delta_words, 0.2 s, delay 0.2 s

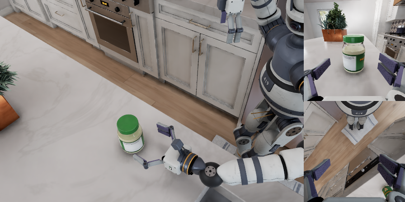R 231 535 793, 0 100 0, 8 0 -100, 120. L -78 687 437, -81 9 58, 58 0 81, 120. Camera 762, -7 75 66, 100 9 0

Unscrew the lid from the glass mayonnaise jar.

R right 0 tipaway 0 L left 32 down 7 away 20 tipaway 0
